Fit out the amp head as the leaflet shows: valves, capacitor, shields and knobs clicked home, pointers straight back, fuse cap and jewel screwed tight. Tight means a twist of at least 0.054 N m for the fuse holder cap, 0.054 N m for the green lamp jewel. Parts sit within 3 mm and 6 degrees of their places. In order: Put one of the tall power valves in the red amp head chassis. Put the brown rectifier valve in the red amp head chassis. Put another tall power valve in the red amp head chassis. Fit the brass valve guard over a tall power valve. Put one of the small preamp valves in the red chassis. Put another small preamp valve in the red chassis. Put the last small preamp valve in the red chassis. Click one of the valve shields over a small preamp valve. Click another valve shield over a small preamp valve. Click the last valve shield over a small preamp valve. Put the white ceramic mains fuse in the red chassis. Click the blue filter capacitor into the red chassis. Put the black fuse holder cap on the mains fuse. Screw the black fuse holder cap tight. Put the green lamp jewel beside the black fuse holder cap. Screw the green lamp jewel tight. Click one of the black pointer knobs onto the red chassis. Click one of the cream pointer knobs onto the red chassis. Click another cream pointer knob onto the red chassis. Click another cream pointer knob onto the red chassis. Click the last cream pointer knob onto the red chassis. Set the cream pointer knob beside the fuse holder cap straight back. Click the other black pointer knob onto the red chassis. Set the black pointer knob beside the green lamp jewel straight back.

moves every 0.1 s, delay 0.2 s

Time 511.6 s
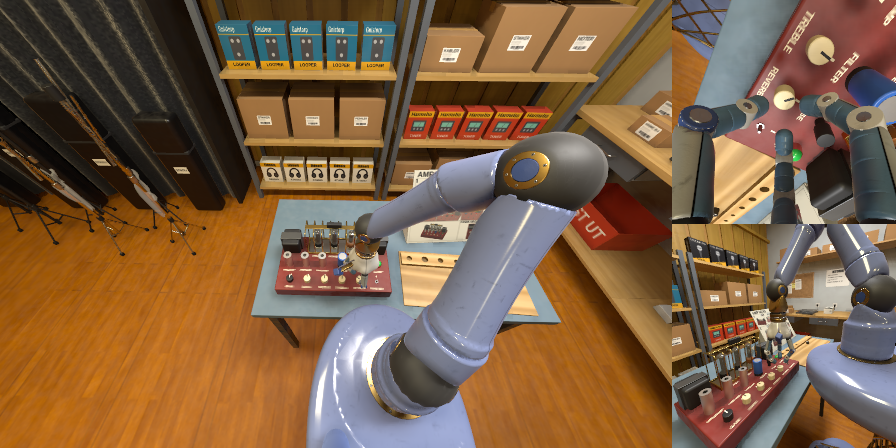C552 R520672329500600499499501600032t500476646i521512646m480512646e559543300 E500552

hold
R500509501
R500517501501500500500
R499518501
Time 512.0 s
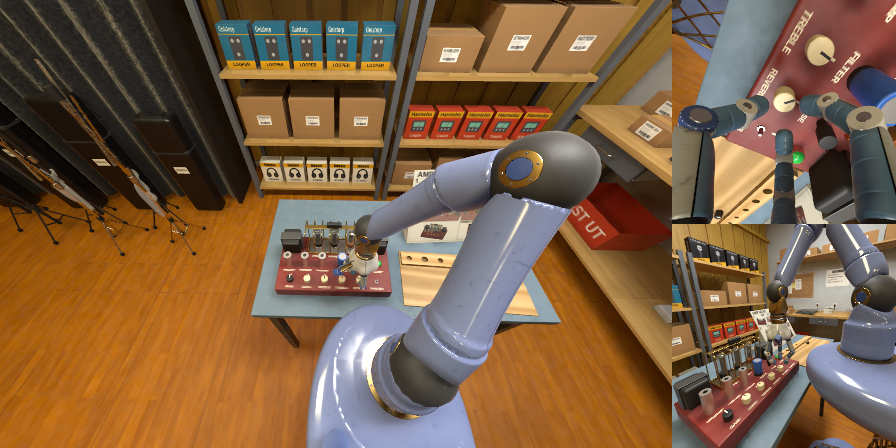C552 R520672329500600499500501600032t500476646i521512646m480512646e558543301 E500552

R500513500
R500507500
R500503500
hold
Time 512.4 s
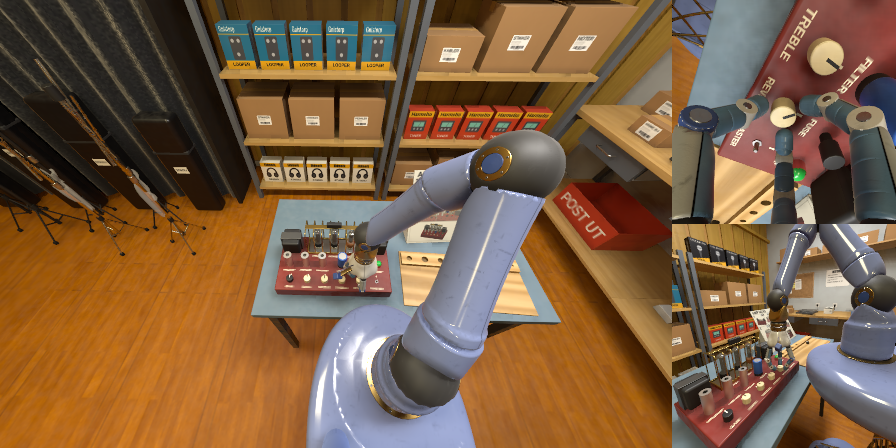C552 R520679330500600500500500600032t500476646i521512646m480512646e556547308 E500552

hold
Rt500502500i498499500m501499500
Rt500504500i496498500m503498500
hold
Rt500504500i496498500m503498500
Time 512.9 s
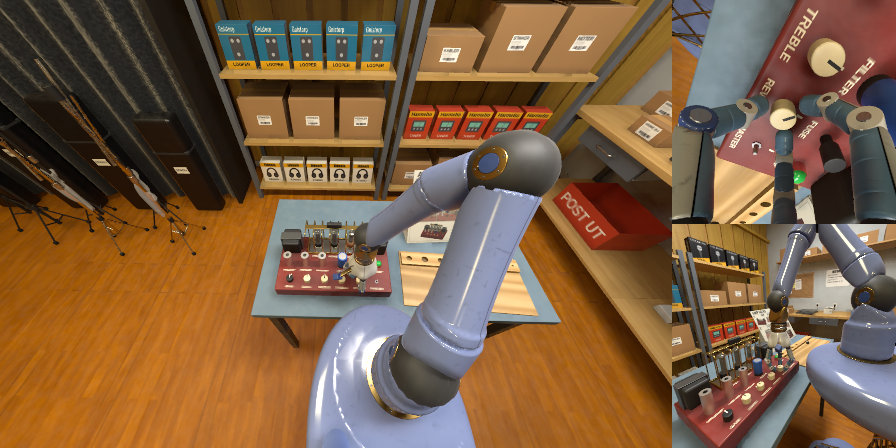C552 R520680330500600500500500600031t500477646i521512646m480512646e555547308 E500552

Rt500504500i496498500m503498500
Rt500499500i496498500m503498500
Ri499499500m504498500
Rt500503499i497498499m503498499
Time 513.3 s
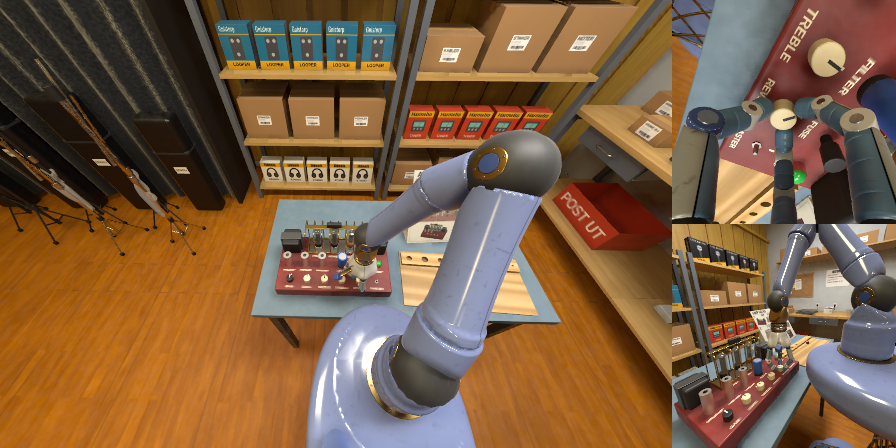C552 R520680330500600500500500600022t500481647i516510647m484509646e555547308 E500552

Rt500510497i490494495m510495495
Rt500512495i486492492m513493492
hold
R500500500m512493493
R500500500
hold
R500500500
hold
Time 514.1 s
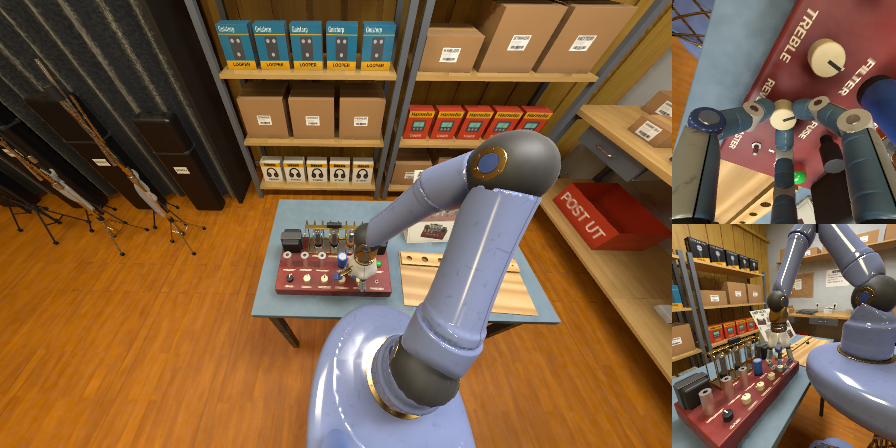C552 R520680330500600500500500600018t500482646i514508646m486509646e555547308 E500552

R500501500
hold
hold
Rt500512495i486493492m513491492
Ri485492492m514491492
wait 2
R500501500500502500500
R500501500500505500500
R500500500500508500500t500513494i483492491m515490491
R500500500500509500500t500514493i482492490m517489490
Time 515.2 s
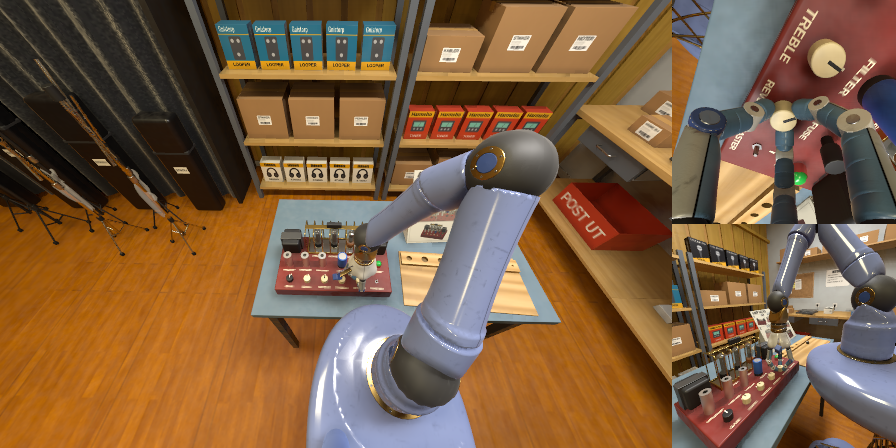C552 R520680330500600500502500600018t500482646i514508646m486509646e555547309 E500552

R500500500500509500500i481492490
R500500501500509500500m516489490
R500501501500510500500
R500501501500510500500
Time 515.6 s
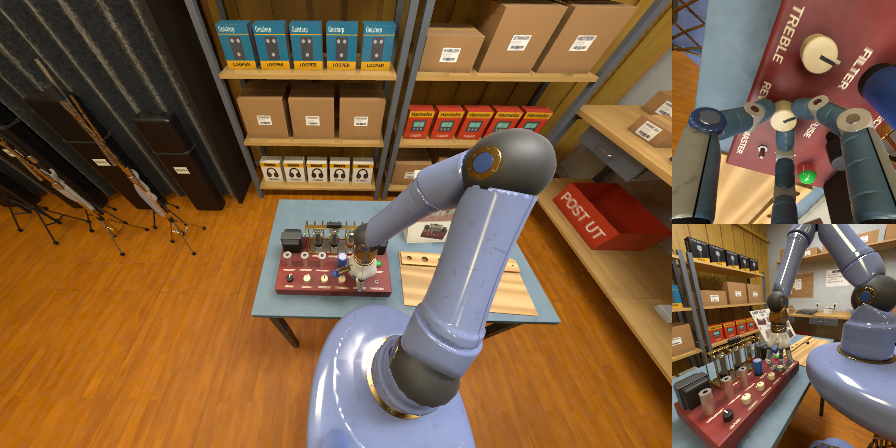C552 R520680330500600500514500599018t500483646i515508646m486509646e554547308 E500552

R500501500500509500500i480494490
R500501500500509500500
R500500500500509500500
R500500501500509500500i480495490m515487491
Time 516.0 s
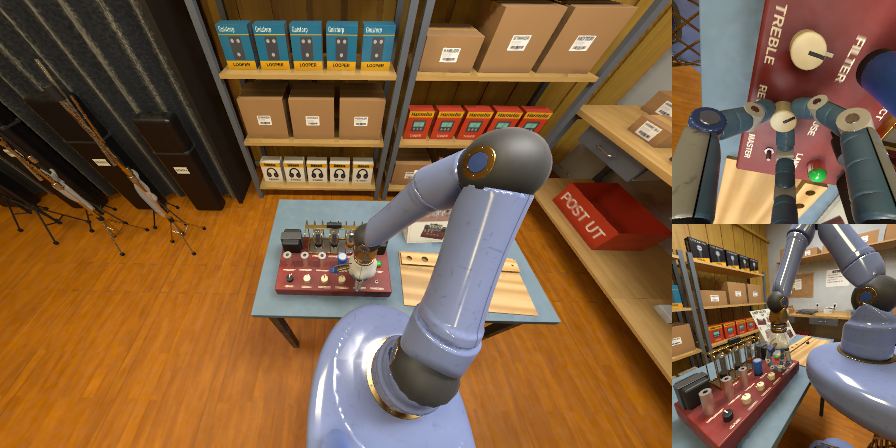C552 R520680330500600500528500596017t500483646i515507646m486510645e552546308 E500552

R501501501500509500500
R501500500500509500500
R500500500500509500500i479496490
R500501500500510500500
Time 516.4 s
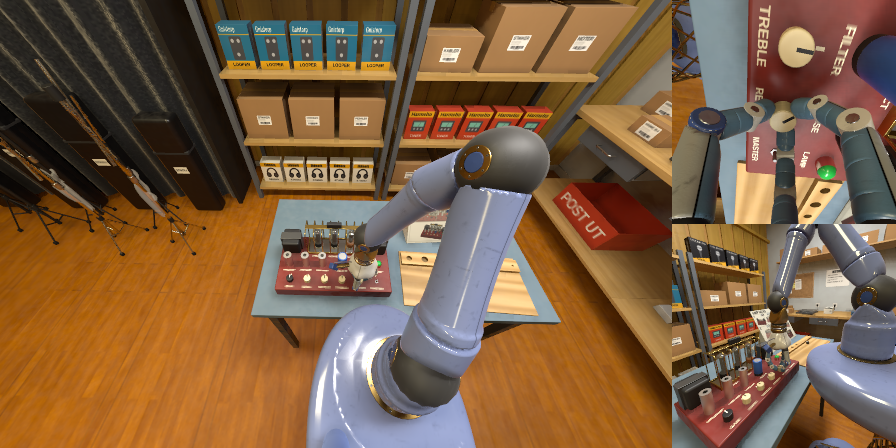C552 R520680330500600500540500592017t500483646i515507646m487510645e551546308 E500552

R500501500500510500500
R500500500500509500500i479497489m514486490
R500500500500509500500
R500501500500509500500
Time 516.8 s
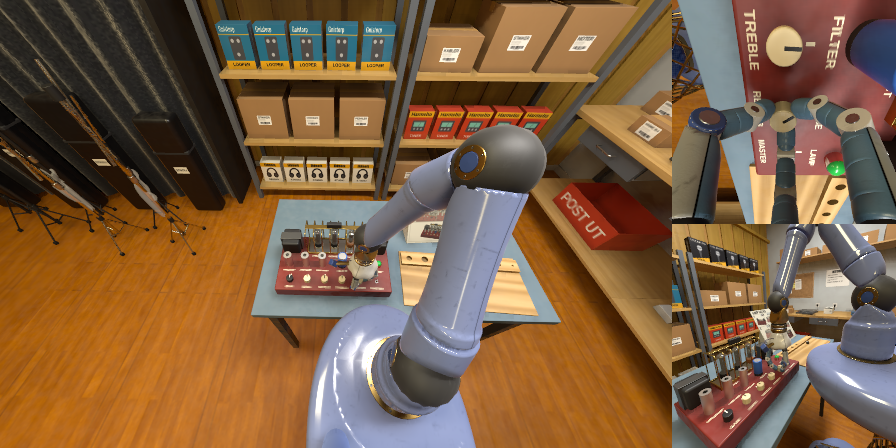C552 R520680330500600500552500585017t500483646i515507646m487510646e549545307 E500552

R500500500500509500500
R500500500500510500500i480496490m513485491
R500500500500510500500
R500500500500509500500
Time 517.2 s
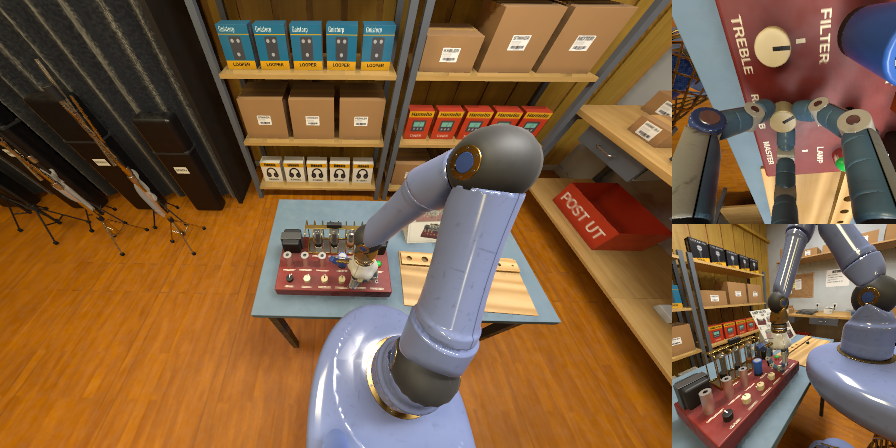C552 R520681330500600500563500578017t500483646i513509645m487510645e548544307 E500552

R500501500500509500500
R500501500500509500500
R501500500500508500500
hold
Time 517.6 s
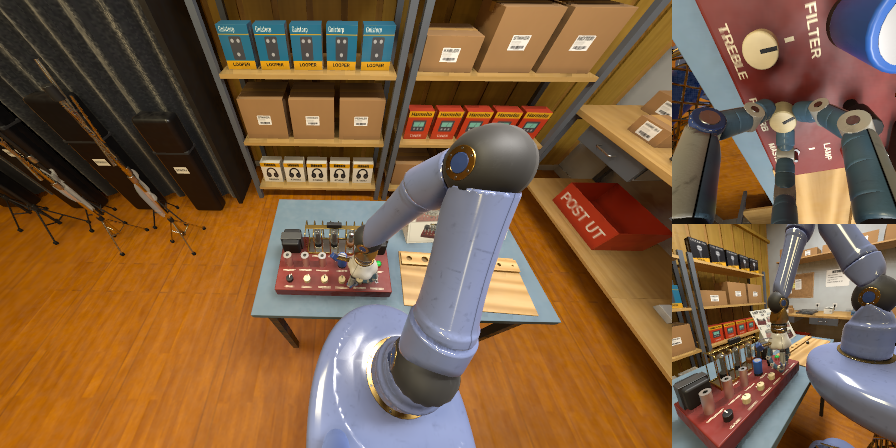C552 R520681330500600501572500569017t500483645i513509645m487509645e546544307 E500552

Rt500514493i482494490
R500501500
hold
hold
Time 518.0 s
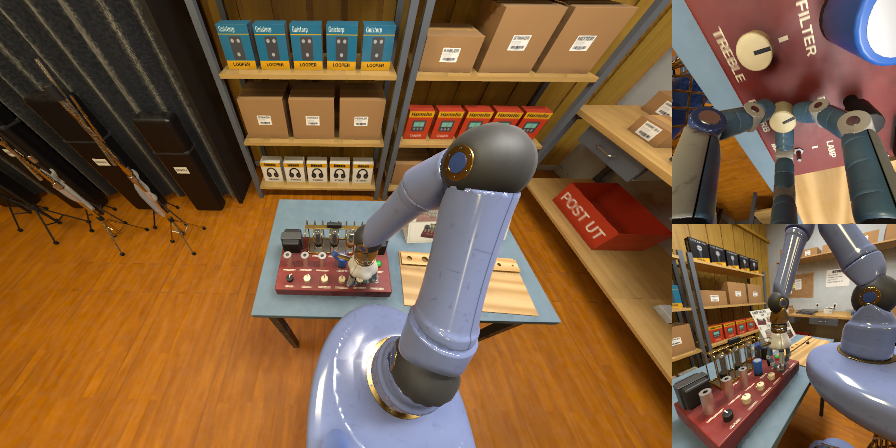C552 R520681330500600501576500565017t500483645i512510645m486509646e545544307 E500552

R500500500t500511495i487494493m511490493
R501499500t500504498i496498498m504497498
Rt500499500i501500500m500501500
R500498500t500499500i501501500m499501500
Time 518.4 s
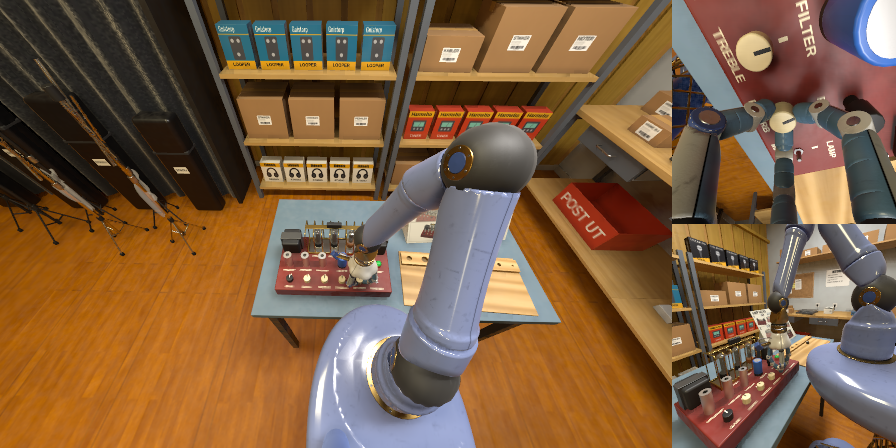C552 R520681330500600501576500565017t500483646i512510645m486509646e545544307 E500552

R500496500t500499500i501501500m499501500
R500492500t500498500i501501500m498501500
R501485500t500498499i502501499m498501499
R500478500
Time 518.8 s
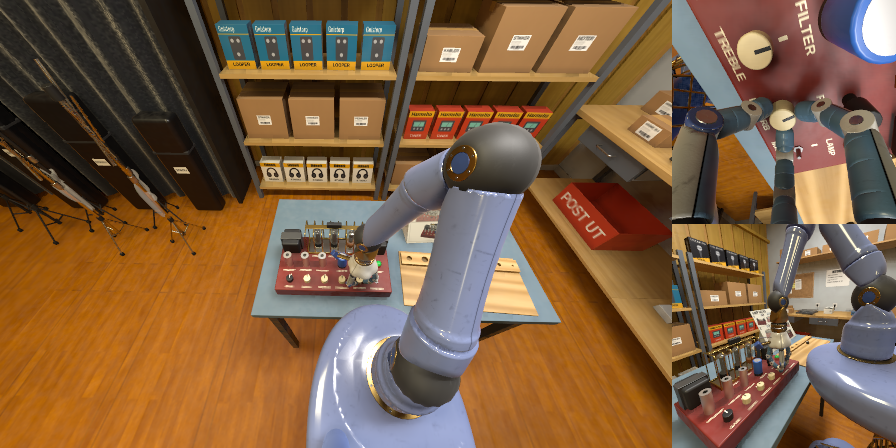C552 R520679330500600500576500565023t500480646i514512646m484510646e546543306 E500552

R500471500499500500500t500499500i504501500m497501500
R500470500t500499501i504500501
R500485500t500498501i504500501m498501501
R500502501499500500500i503500501
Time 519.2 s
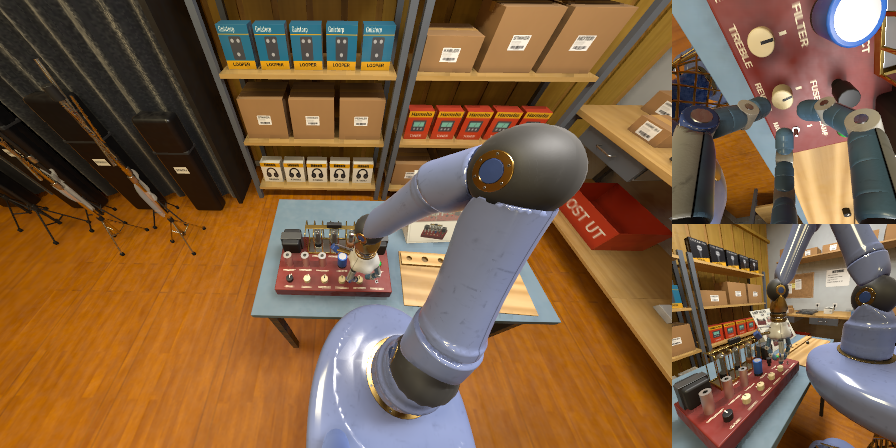C552 R520669330500600500576500565027t500478646i517512645m481511646e548539297 E500552

hold
R500502501
R500500499
hold
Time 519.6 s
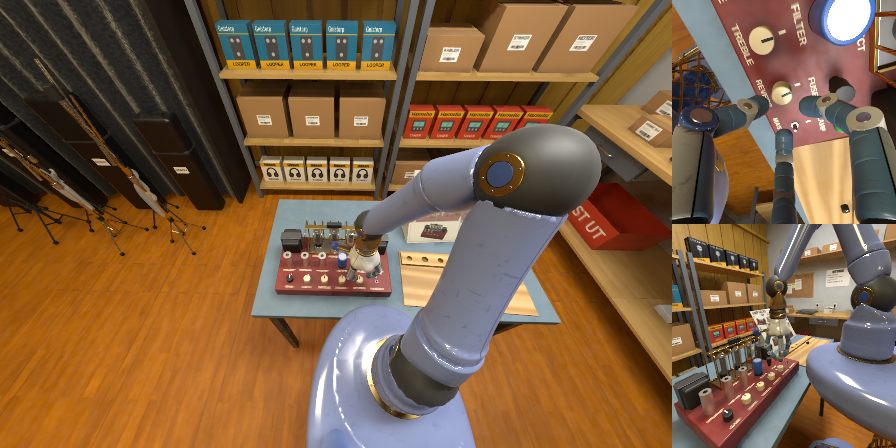C552 R520668330500600499576500565031t500476646i520512646m480512646e549538294 E500552

R500499501
R500491508
R500483516
R501479521e508499496
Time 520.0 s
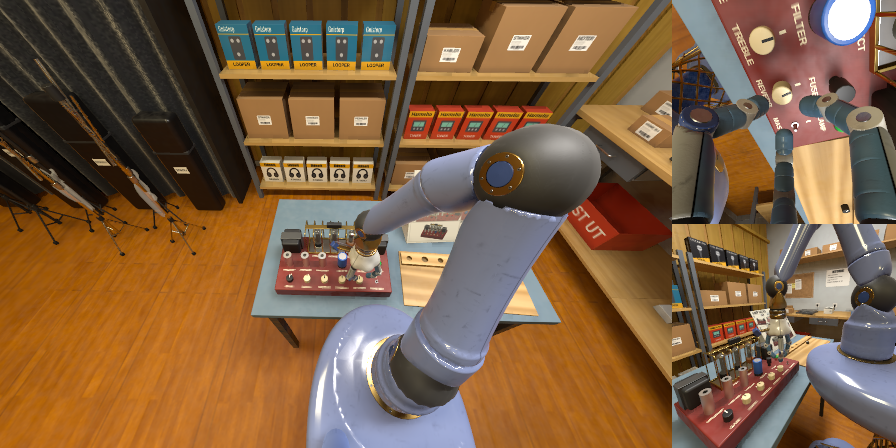C552 R520668330500600499576500565031t500476646i520512646m480512646e549538295 E500552

R500478523
R500480520
R500485515
R500491509
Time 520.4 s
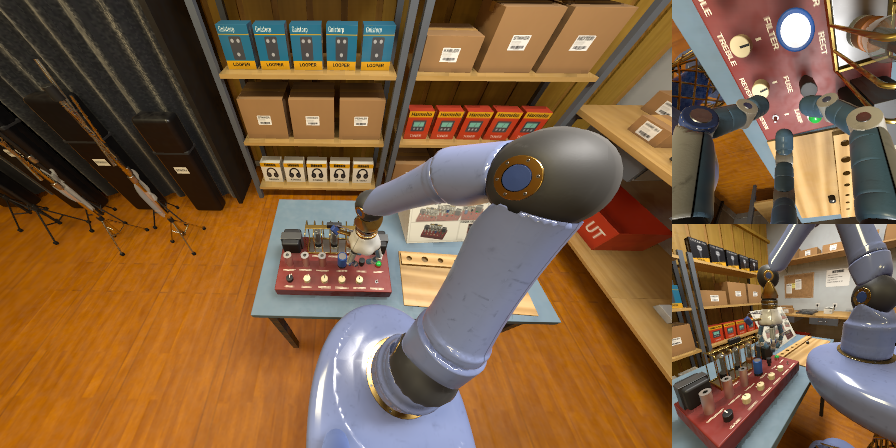C552 R520659339500600499576500565031t500476646i521512646m480512646e551537293 E500552

hold
hold
hold
R500491491500498500500
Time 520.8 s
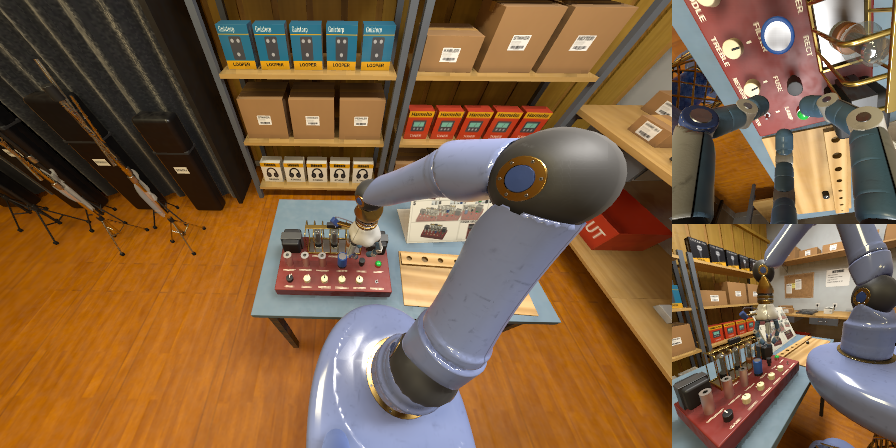C552 R520656342500600499576500565031t500476646i521512646m480512646e551537292 E500552

R500485482500496500500
R500499473500492500500
R500520470499488500500
R500535480499487500500
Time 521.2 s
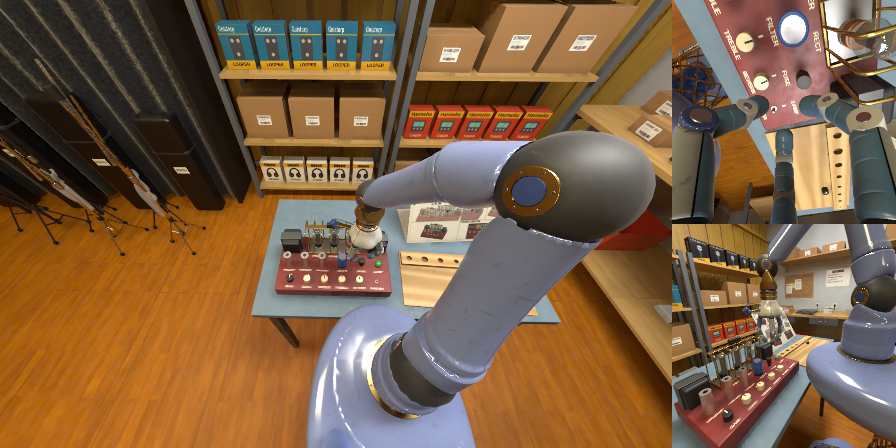C552 R520652337500600500573500568031t500476646i521512646m480512646e549535286 E500552

R500540489500488500500
R500536495500491500500
R500527498500495500500
R499514500
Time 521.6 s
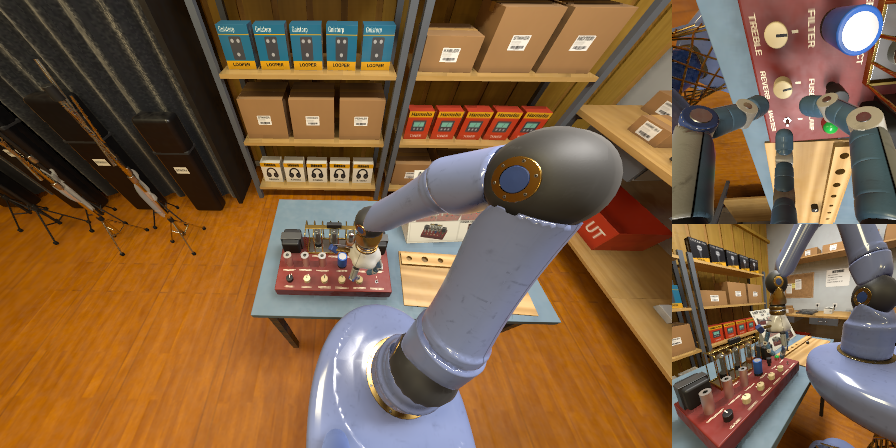C552 R520667329500600499560500580031t500476646i521512646m480512646e550537292 E500552

hold
R500500500
hold
R500501500
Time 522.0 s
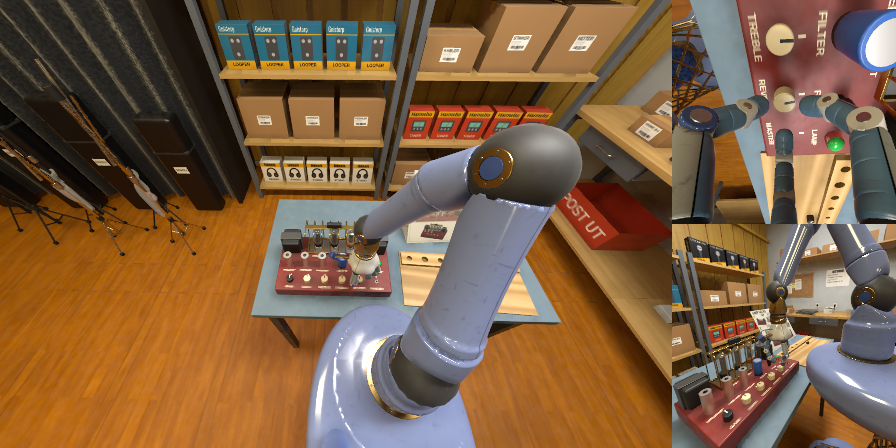C552 R520672329500600499558501582031t500476646i521512646m480512646e550540299 E500552

R500508500
R500516500e499509516
R500517500
R501513500
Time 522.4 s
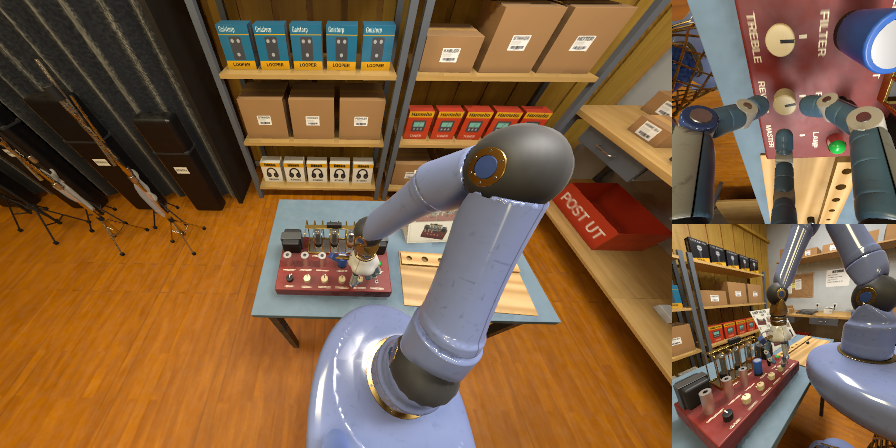C552 R520675329500600499558500582031t500476646i521512646m480512646e549541301 E500552

R500507500501500500500
hold
hold
hold
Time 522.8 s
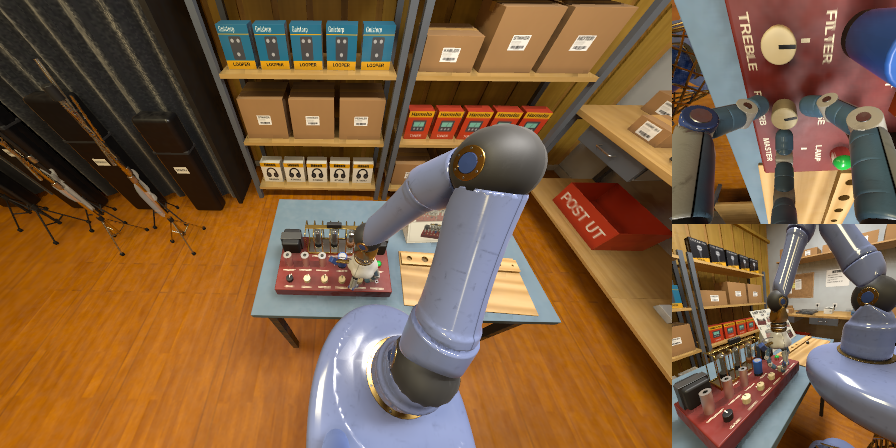C552 R520680329500600500558500582031t500476646i521512646m480512646e548544306 E500552

Rt500504500i497498500m504497500
hold
Rt500504500i497498500m504497500
Rt500504500i497498500m504498500
Rt500504500i497498500m504498500
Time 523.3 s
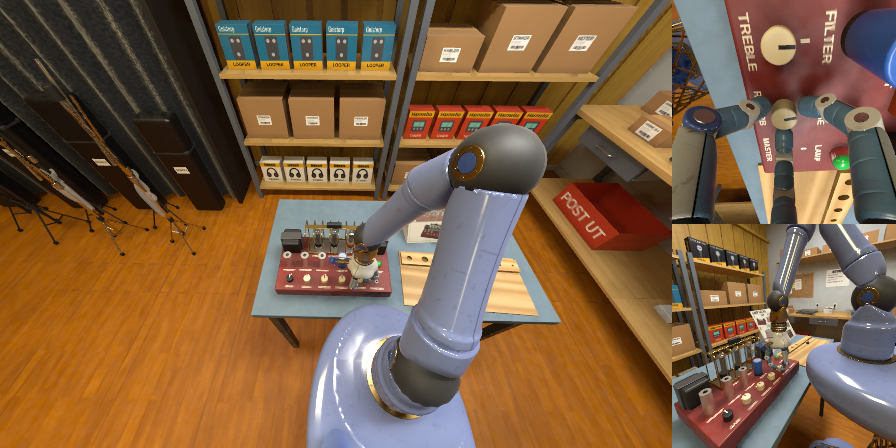C552 R520679329500600500558500582026t500479646i519511646m482510647e548544306 E500552

Rt500499500i497498500m500500499
R500501500t500503499i497498499m505497498
Rt500509496i490494495m512493494
Rt500512495i487492493m514492493
Rt500510495
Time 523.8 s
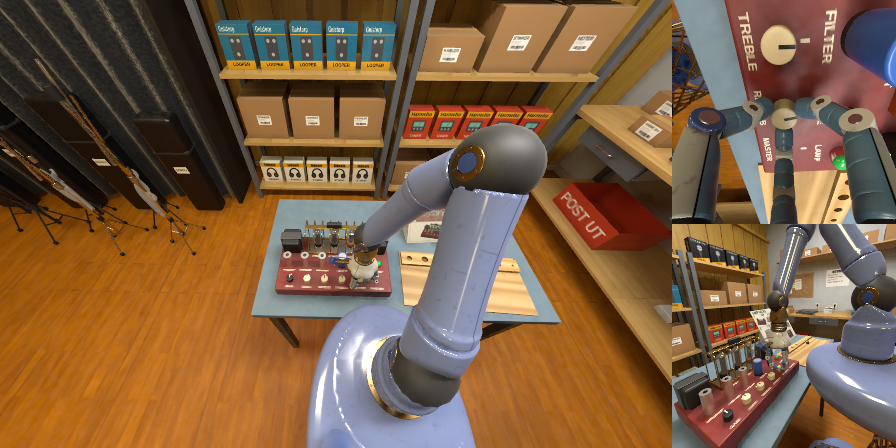C552 R520680329500600500558500582021t500481647i516510647m484509647e548544306 E500552

R500501500m513492493
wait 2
Rt500511495i486492492m514491492
R500501500t500513494i485491491m516490490
Rt500511495i487492492m514491492
Rt500510496i488492494m513492493
Rt500512495i486491492m515491492
Rt500513494i484490491m517490490
R500500500500502500500t500514493i483489490m517489489
R500500500500505500500
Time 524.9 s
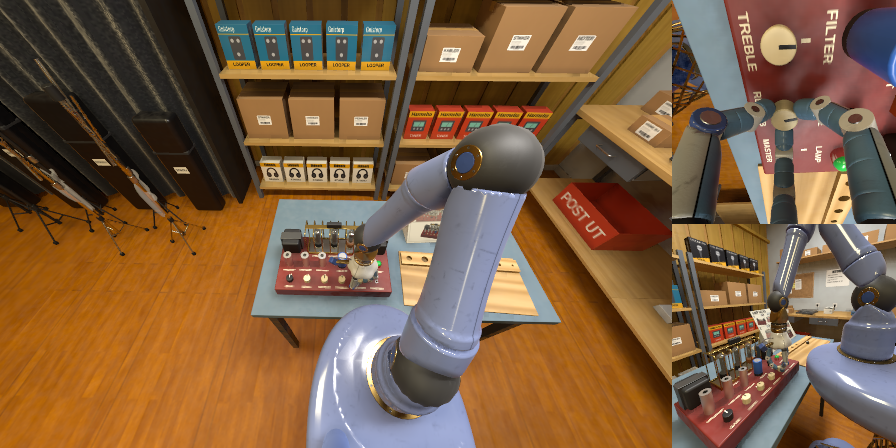C552 R520680329500600500558500582018t500483646i515509646m486508646e547544307 E500552

R500501500500507500500t500512495i486491492m514490492
R500500500500509500500t500509496i488493494m511492494
R500500500500509500500t500511495i486492492m513490492
R500501500500509500500t500513494i484492491m515489491
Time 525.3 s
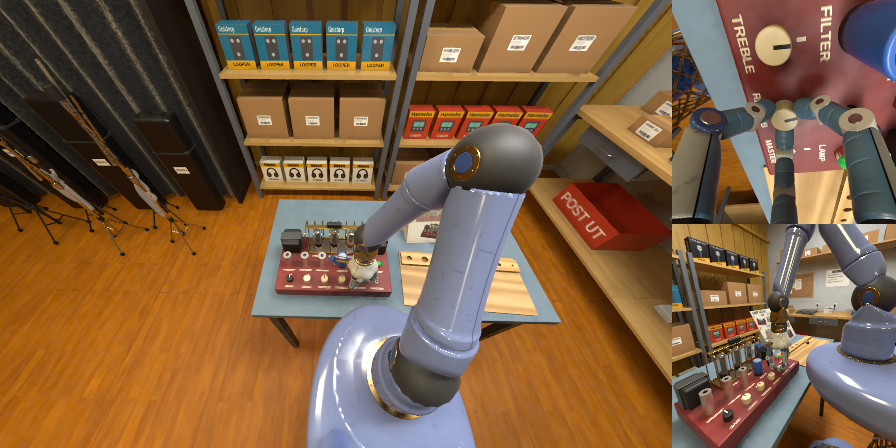C552 R520680329500600500564500577018t500483646i516509646m486509646e547544307 E500552

R500501500500509500500t500511495i485493493m513490493
R500500500500509500500t500512494i483492491m515489491
R500500500500507500500t500514494i482492490m516487490
Ri481492490
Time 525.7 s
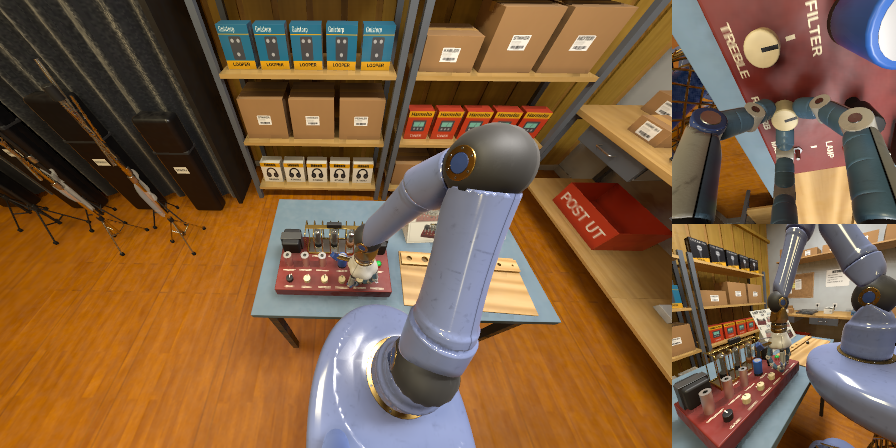C552 R520680329500600499573500568018t500483646i516508646m486509646e546544306 E500552

hold
hold
hold
hold
